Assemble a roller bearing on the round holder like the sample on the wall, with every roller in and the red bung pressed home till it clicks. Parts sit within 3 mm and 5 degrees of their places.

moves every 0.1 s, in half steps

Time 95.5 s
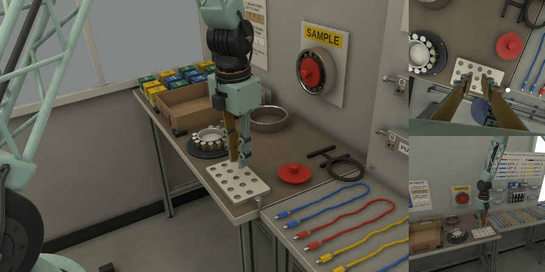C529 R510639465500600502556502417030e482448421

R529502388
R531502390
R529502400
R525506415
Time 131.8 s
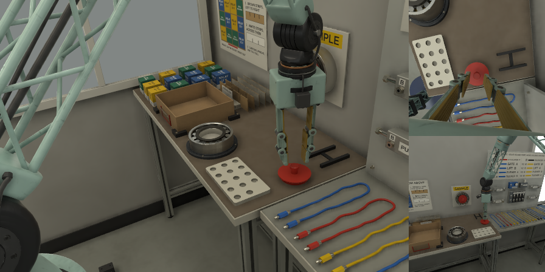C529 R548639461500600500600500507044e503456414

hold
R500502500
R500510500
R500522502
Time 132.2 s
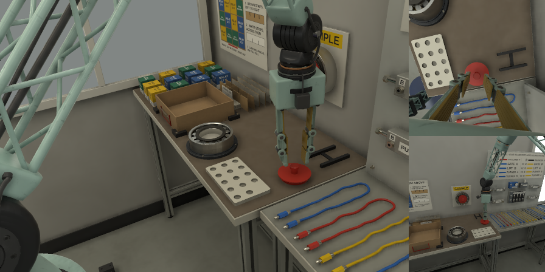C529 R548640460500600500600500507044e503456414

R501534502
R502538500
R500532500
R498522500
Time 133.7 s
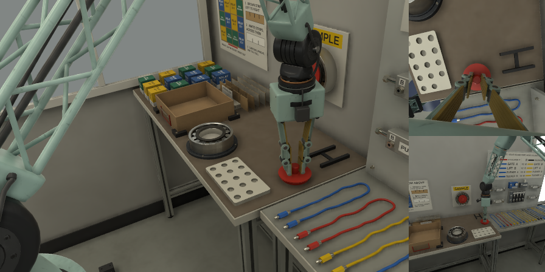C529 R549648461500600500600500507024e506462418

R500484500
R498466501
R490440508
R481426520
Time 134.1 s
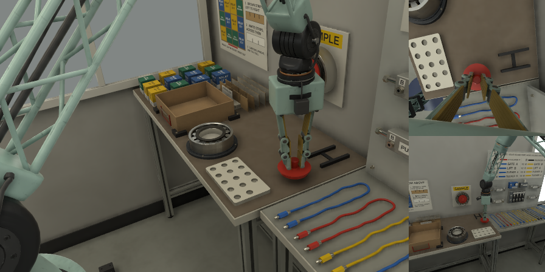C529 R548641461500600501600500507024e503457415

R458438539
R438464559
R427490573
R424496576
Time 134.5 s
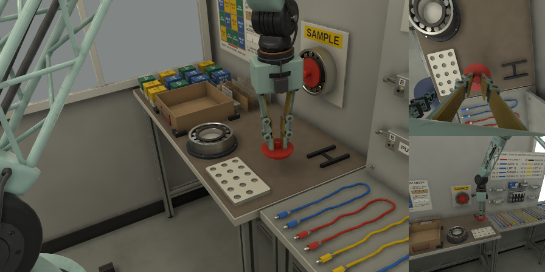C529 R536632472501600499600499507024e492452419

R424500574
R424502574
R424502574
R424500574
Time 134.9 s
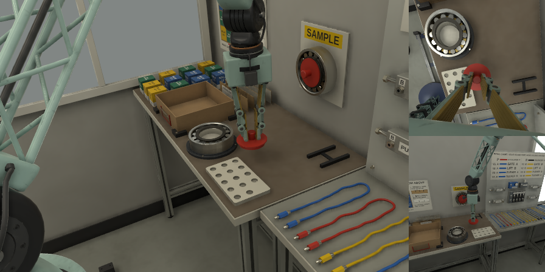C529 R520632488501600499600499507024e481453428

R424498574
R423500572
R425500572
R427500573
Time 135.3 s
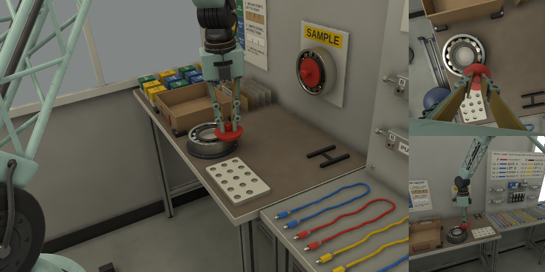C529 R505632501501600499600499507024e470456436

R435502564
R446504553
R465508535
R482514516
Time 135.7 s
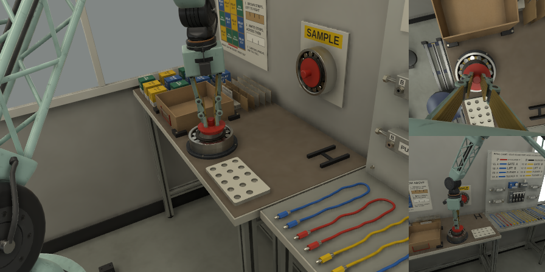C529 R491633514501600499600499507024e463459443

R495514505
R500508500
hold
hold
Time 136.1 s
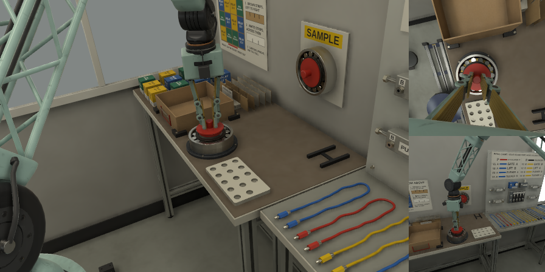C529 R490635515500600500600500507024e463460444

hold
R500510500
R500520500
R500524502
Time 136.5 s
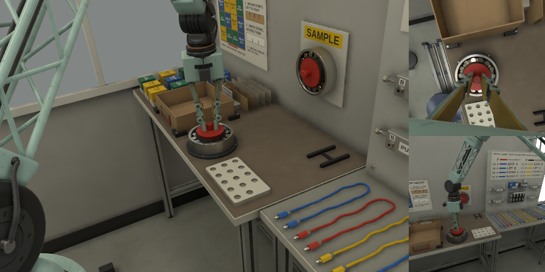C529 R490638515500600500600500507024e464461445

R500520500
R500518500
R500518500
R500524500
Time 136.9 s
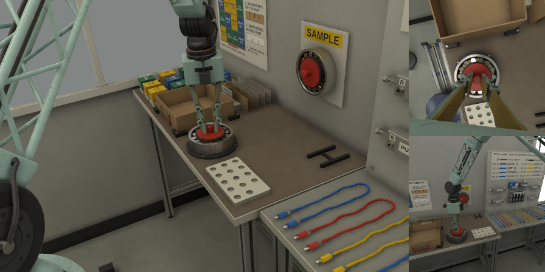C529 R490639515500600500600500507024e464463446

R500530500
hold
R500528500
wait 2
R500520500
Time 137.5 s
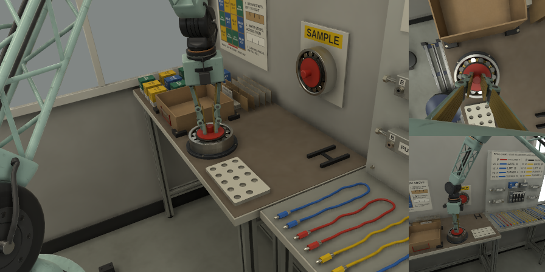C529 R490640515500600500600500507024e464463446

R500510500
R500502500
R500496500
R500494500500502500490
hold
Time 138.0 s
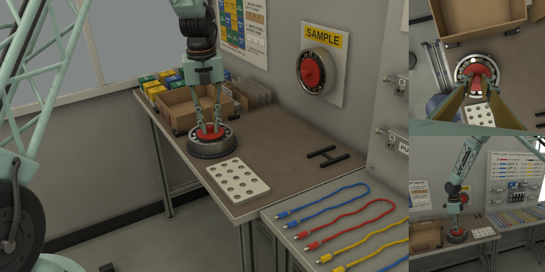C529 R490640515500600500600500507024e464463446

R500494500500500500500
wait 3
R500496500
R500500500500500500522
hold
hold
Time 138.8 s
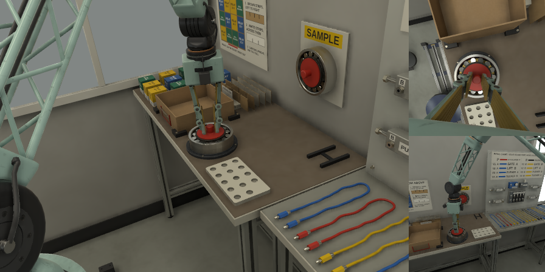C529 R490639515500600500600500507037e464463446

R500502500
R500500500500500500505
R500486500
R500466500500500500514
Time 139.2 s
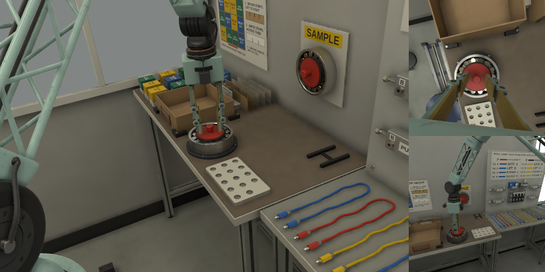C529 R490639515500600500600500507051e464462445

R500432500
R500408500500500500517
R500402498
R500416500498500501506
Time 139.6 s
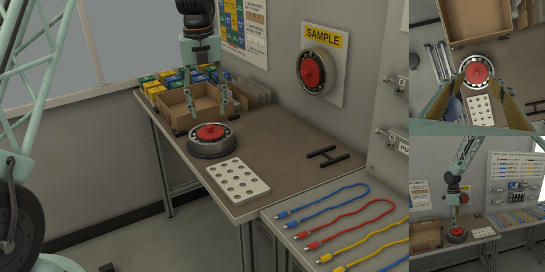C529 R490624515500600501600499507077e461452437

R500440500
R500464500
R500486500
hold
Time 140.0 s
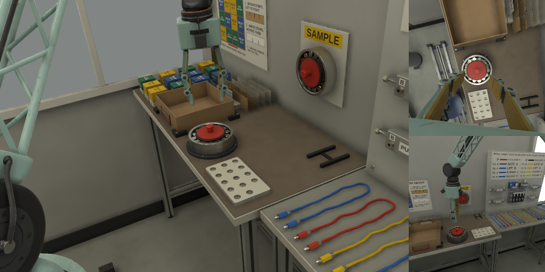C529 R490612515500600500600500507080e459448433

hold
R500500500
hold
hold
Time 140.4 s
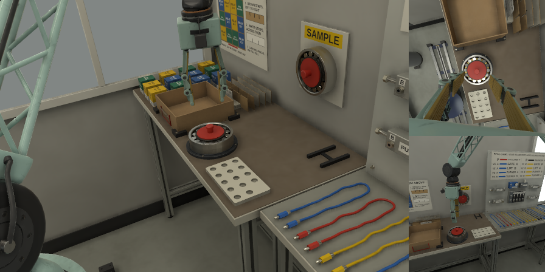C529 R490612515500600500600500507080e459448433

hold
hold
hold
hold
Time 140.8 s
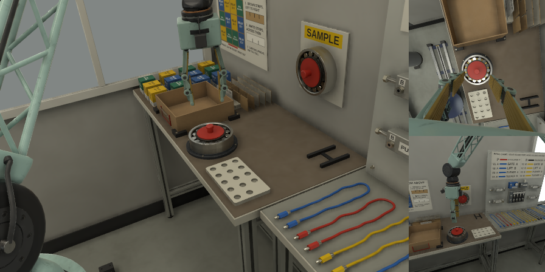C529 R490612515500600500600500507080e459448433

done
